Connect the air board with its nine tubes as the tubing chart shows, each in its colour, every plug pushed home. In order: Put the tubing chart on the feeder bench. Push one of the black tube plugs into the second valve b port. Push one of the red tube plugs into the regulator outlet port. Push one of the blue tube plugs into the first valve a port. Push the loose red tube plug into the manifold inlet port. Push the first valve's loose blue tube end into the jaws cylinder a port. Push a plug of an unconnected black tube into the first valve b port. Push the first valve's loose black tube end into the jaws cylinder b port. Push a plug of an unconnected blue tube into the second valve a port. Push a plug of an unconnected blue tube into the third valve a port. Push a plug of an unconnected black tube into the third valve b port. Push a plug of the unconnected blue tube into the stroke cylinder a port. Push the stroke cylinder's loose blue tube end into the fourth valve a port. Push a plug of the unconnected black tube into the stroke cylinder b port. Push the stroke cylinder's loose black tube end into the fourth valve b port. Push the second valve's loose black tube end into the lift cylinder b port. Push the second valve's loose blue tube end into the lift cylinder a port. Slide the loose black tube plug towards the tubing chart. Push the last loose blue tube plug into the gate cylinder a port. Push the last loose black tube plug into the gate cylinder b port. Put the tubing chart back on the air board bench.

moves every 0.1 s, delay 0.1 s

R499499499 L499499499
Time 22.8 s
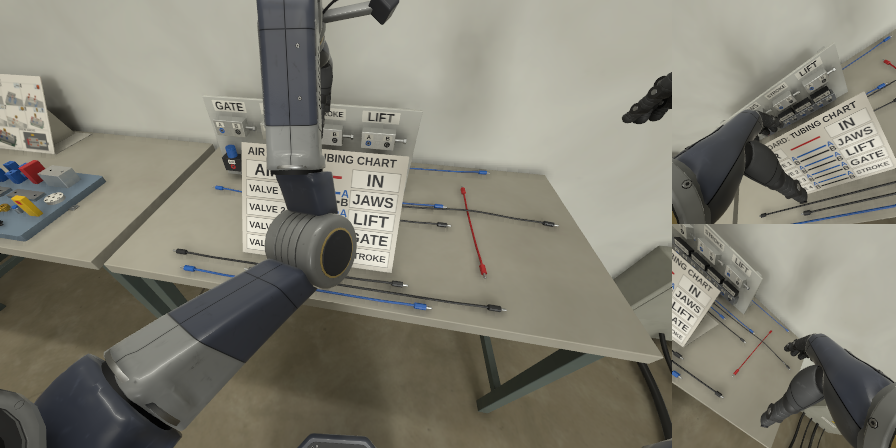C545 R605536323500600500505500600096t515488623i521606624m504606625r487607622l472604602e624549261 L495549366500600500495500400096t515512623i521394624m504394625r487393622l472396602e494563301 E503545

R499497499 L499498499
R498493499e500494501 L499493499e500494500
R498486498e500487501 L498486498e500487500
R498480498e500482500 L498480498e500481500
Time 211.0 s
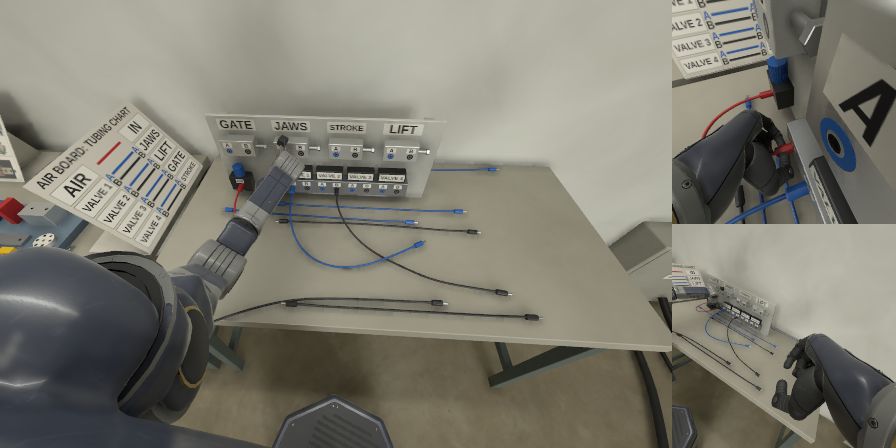C550 R645558259460590519487474596010t517529606i518564608m506544574r490540566l479539559e624567189 L452651411518586547598483494002t517465605i518442607m507455562r489457556l478458551e443609312 E524550

L499499499
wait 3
Lt503482491i504517489
Lt501492496i502508496
Lt500501500i500500501
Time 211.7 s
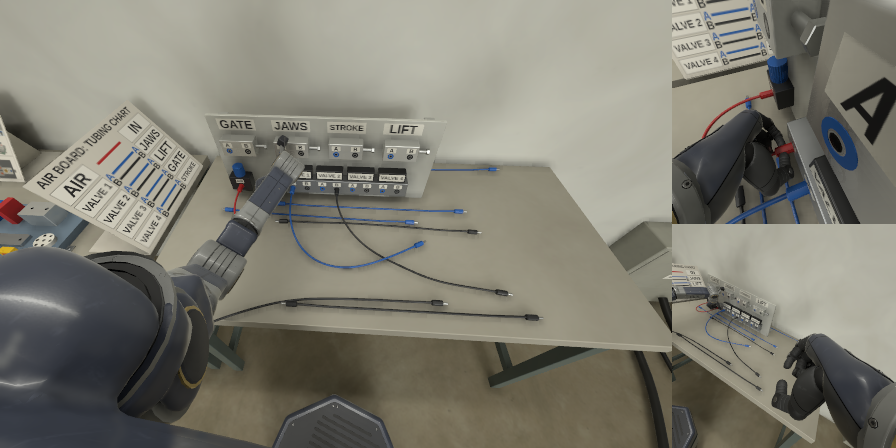C550 R645558258460590519487474596010t517529606i518564608m506544574r490540566l479539559e623567189 L452651411518586547598483494002t517465606i518442608m507455562r489457556l478458551e443609311 E524550

Lt500502500i500498500
Lt500503500i499497499
Lt500504500i499497499
Lt500504500i500497499
Lt500502500i500497500m500500501r500500501l500500501
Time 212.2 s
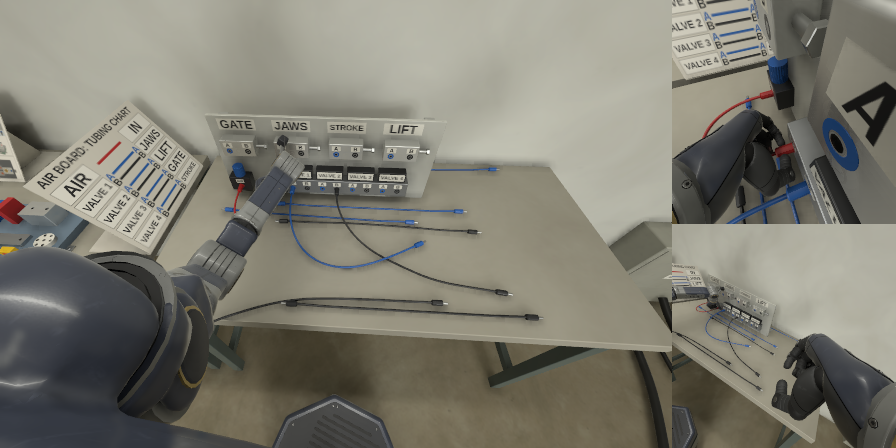C550 R645558259460590519487474596010t517529606i518564608m506544574r490540566l479539559e623567189 L452651411518586547598483494007t517469606i518439607m507455562r489457556l478458551e443609311 E524550

Lm500501505r500502504l501502503
Lm500502507r500501503l501502506
L499499499m500501508r500502506l501501503
L497491495m500500506l501502503
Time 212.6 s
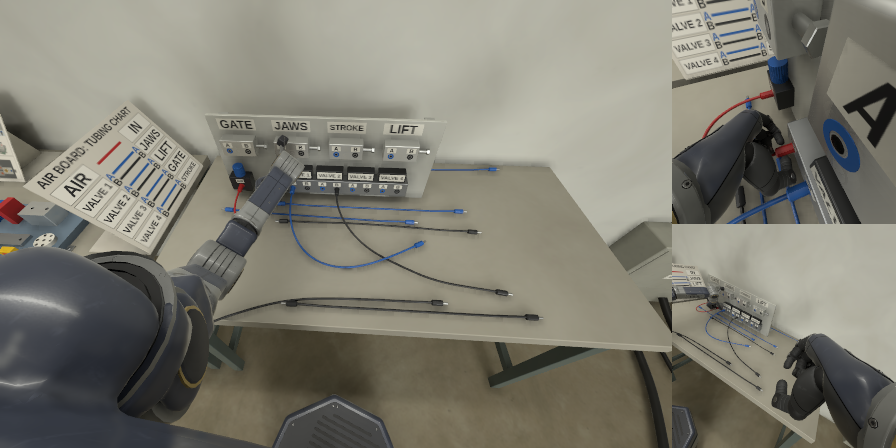C550 R645558259460590519487474596010t517529606i518564608m506544574r490540566l479539559e623567189 L452651411518586547598483494010t517471606i518436607m507456565r490458558l478459553e443609311 E524550

L495480489m500500505r500500504l501502503
L505476483500502500500r500499503
L520479479500506501500r500500502
L533489478500510502500r500500502l500500501
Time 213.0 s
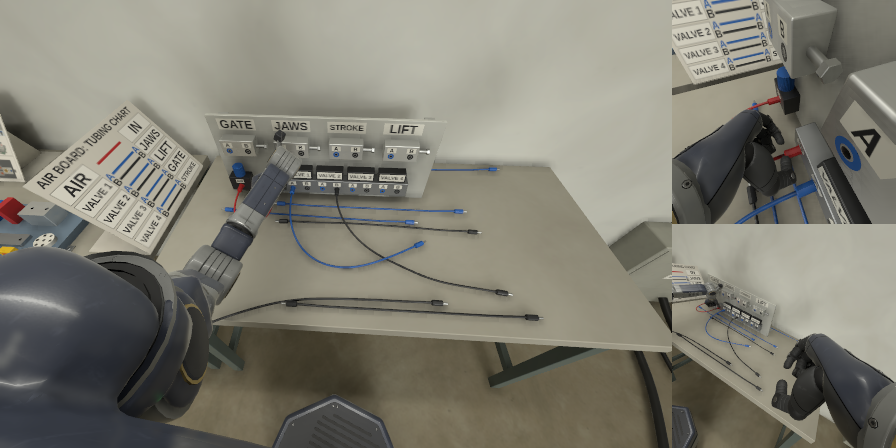C550 R645558258460590519487474596010t517529606i518564608m506544574r490540566l479539559e624567189 L453644406519586547598483493010t517471606i518436607m507457573r490459564l479462558e441611309 E524550

L542499479500512503500l500499501e506508493
L547505480499512503500r500500501e508506495
L548506480499512502500e511506496
L548505480500513502500e511505496
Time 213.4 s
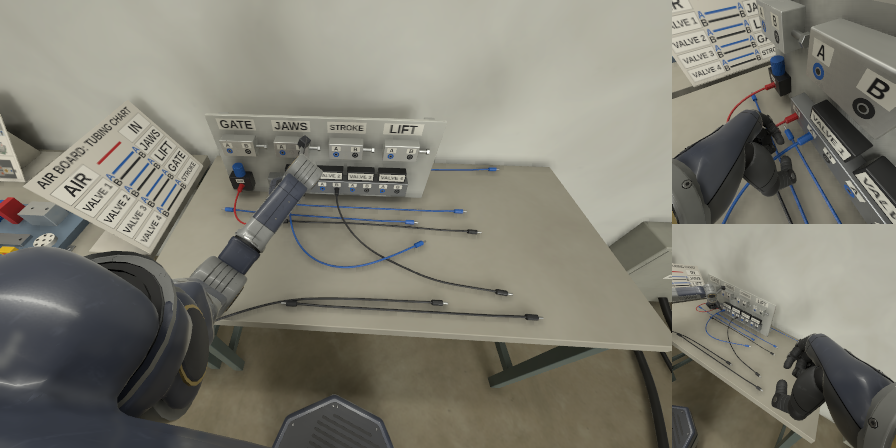C550 R645558259460590519487474596010t517529606i518564608m506544574r490540566l479539559e623567189 L471642397523587544596487477010t517471606i518436607m507457574r490459566l478461559e444615305 E524550

L547505480500513503500e511504498
L546504480500513503500e512502500
L545504480500513502500e513501501
L546504480500513502500e515500502
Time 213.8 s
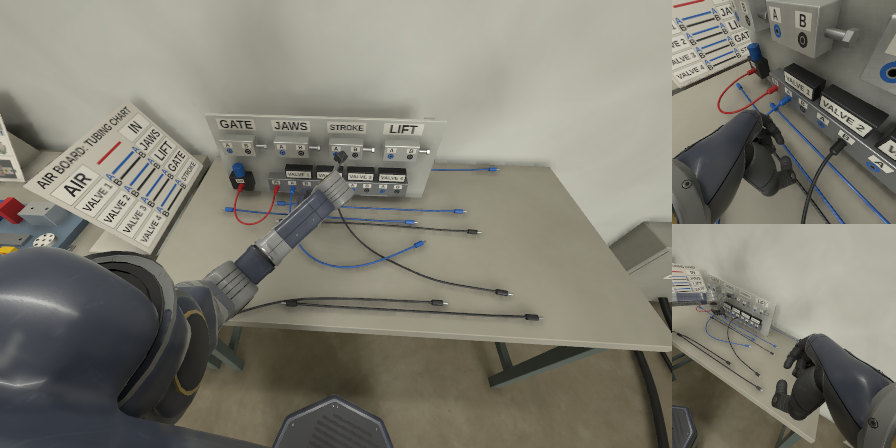C550 R645558259460590519487474596010t517529606i518564608m506544574r490540566l479539559e623567189 L490644389526588539591490460010t517471606i518436607m507457574r490459566l478461559e449617304 E524550

L549505479500513502500e517499505
L548504479499512502500e518497506
L546503480499512503500e519495507
L546503481500513503500e520494507
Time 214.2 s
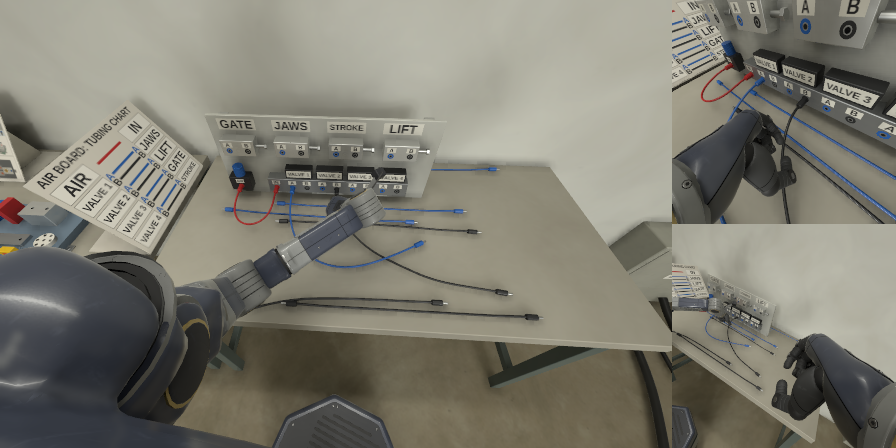C550 R645558259460590519487474596010t517529606i518564608m506544574r490540566l479539559e623567189 L514647379530590532581494441010t517471606i518436607m507457574r490459566l478461559e456617305 E524550

L547503480500513502500e522494506
L547504480500513502500e524493506
L547505480500513502500e526492506
L546504481500513502500e527491505
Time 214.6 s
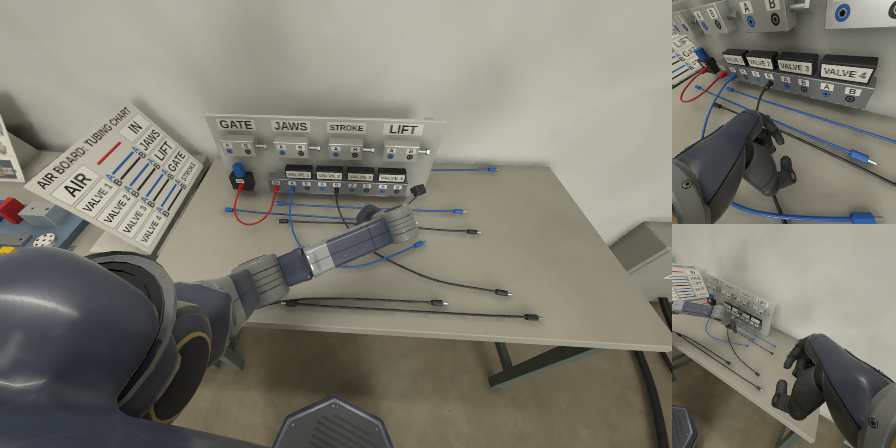C550 R645558259460590519487474596010t517529606i518564608m506544574r490540566l479539559e623567189 L536649370532591526568497426010t517471606i518436607m507457574r490459566l478461559e466614308 E524550

L545504481500512502500e529489503
L538503484500510502500e526490502
L529502488500508501500
L516501493500505501500
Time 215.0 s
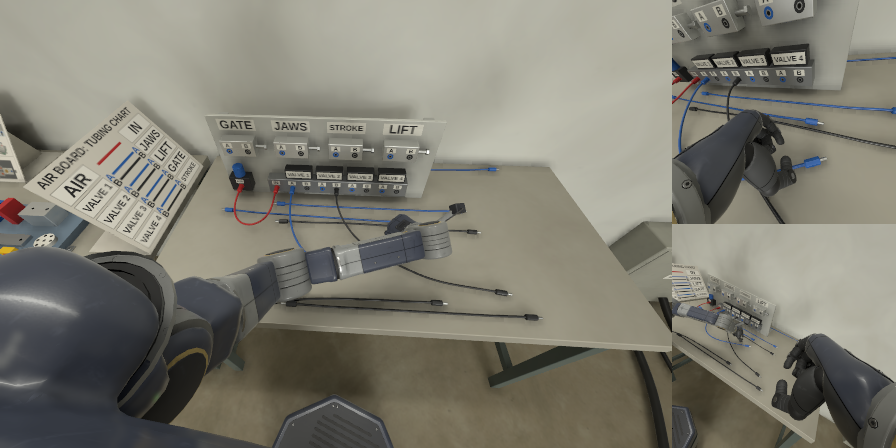C550 R645558259460590519487474596010t517529606i518564608m506544574r490540566l479539559e623567189 L556651362532592520554500416010t517471606i518436607m507457574r490459566l478461559e478610310 E524550

L504499497500502500500
hold
hold
hold
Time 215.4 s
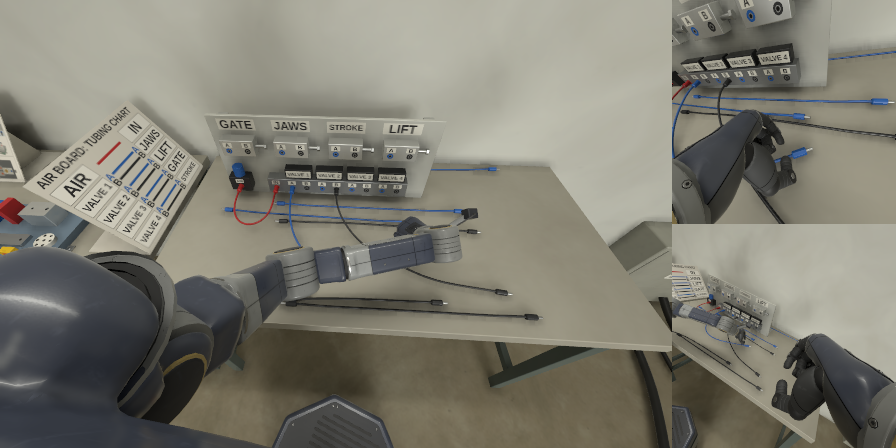C550 R645558259460590519487474596010t517529606i518564608m506544574r490540566l479539559e623567189 L560651360533593519550500413010t517471606i518436607m507457574r490459566l478461559e480609310 E524550

hold
L499499500
hold
hold
L501511504500503500500t500502500i499498500
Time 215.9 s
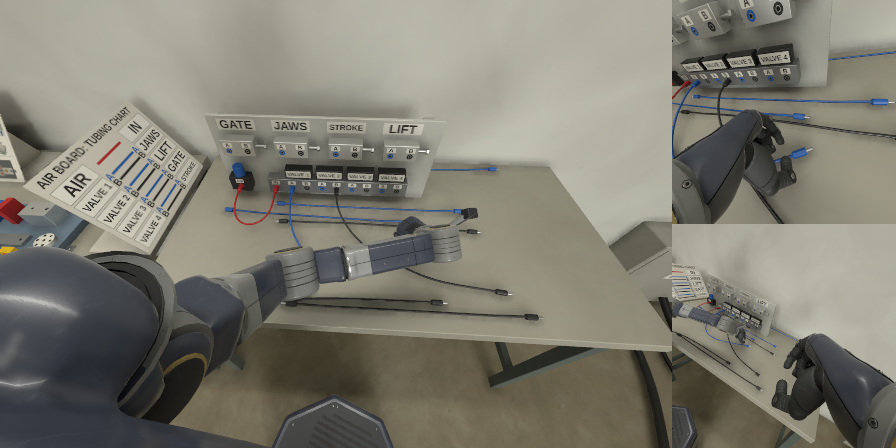C550 R645558259460590519487474596010t517529606i518564608m506544574r490540566l479539559e623567189 L560651360533593519550500413010t517471606i518436607m507457574r490459566l478461559e480609310 E524550

L504523509500506500500
L504524508500505500500
L504518505i500499500
L504514503
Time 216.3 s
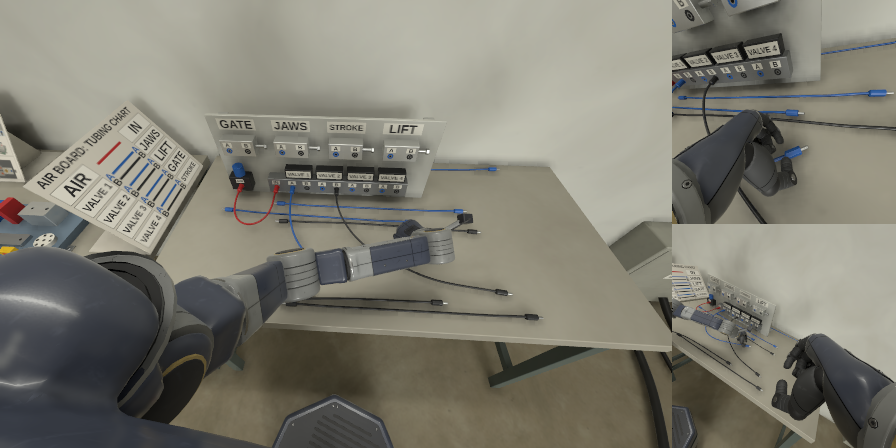C550 R645558259460590519487474596010t517529606i518564608m506544574r490540566l479539559e623567189 L562659363533593517544500410012t517473606i517434608m507457574r490459566l478461559e481609309 E524550

L503510502
L501505500
L499501500
hold
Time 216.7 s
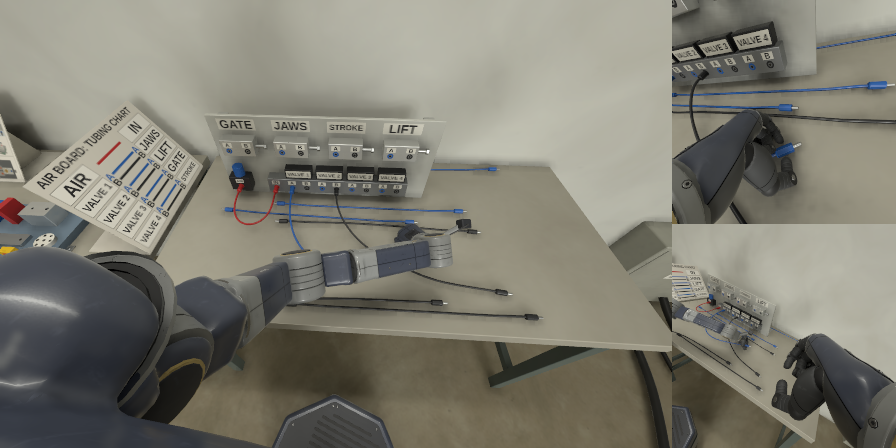C550 R645558259460590519487474596010t517529606i518564608m506544574r490540566l479539559e623567189 L564664364533593517544500410013t517473606i517434608m507457574r490459566l478461559e484608308 E524550

hold
L499500499t500496500i500504500
L500501499t500495500i500505500
hold
Li500505500
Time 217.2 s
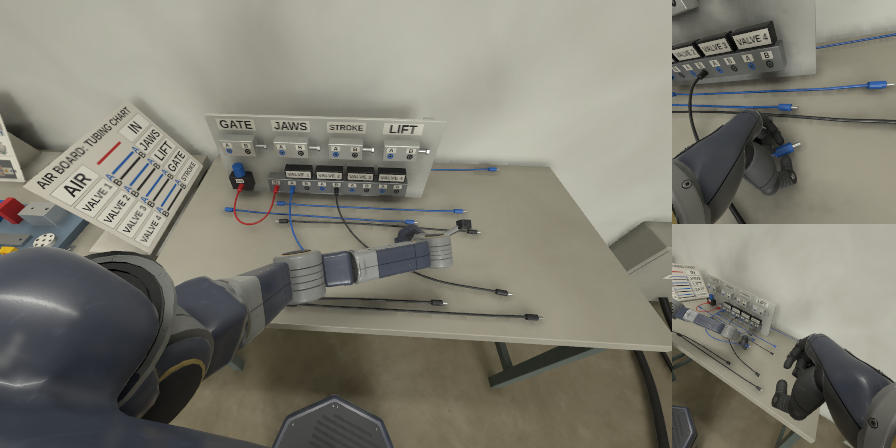C550 R645558259460590519487474596010t517529606i518564608m506544574r490540566l479539559e623567189 L564664364534593517544500410010t517471606i518435608m507457574r490459566l478461559e484608308 E524550

Li500505500
Lt500498500
Lt501499499i501503498
Lt501490495i502510494m500500498r500500498l501500498
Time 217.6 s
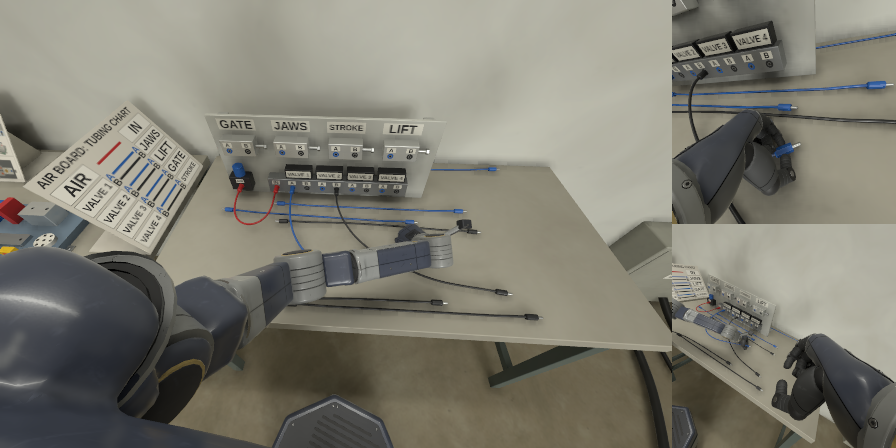C550 R645558259460590519487474596010t517529606i518564608m506544574r490540566l479539559e623567189 L564664364534593517544500410005t517468606i518441608m507457574r490459566l478461559e484608308 E524550

L498500499t502482490i504517489m500500497r500500497
L498497499t502483492i503516491m500500497l501500497
L496489500502500496500t501488495i502511495m500500497r500500497
L492481502503499493500t501491496i502509496m500500497r500500497l501500498
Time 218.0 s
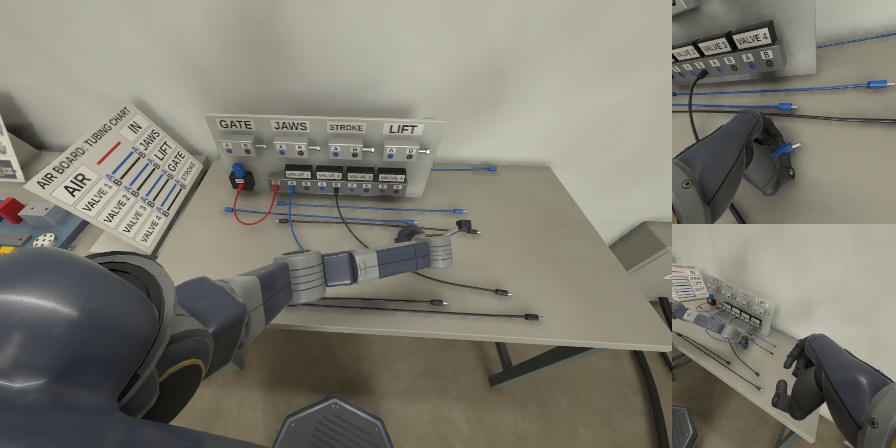C550 R645558259460590519487474596010t517529606i518564608m506544574r490540566l479539559e623567189 L564664364534593517544500410001t518466605i519443606m507457571r490459563l479461557e484609308 E524550

L477478506502494495500m500500497l501499498e479505504
L463479510501490498500m500500497r500500497l500499498e476505504
L456480512501488499500t501489494i501511494m500500497l500500498e477505501
L454481513500486500500t501487493i501513493m500500497r500499497l500500498e479504500
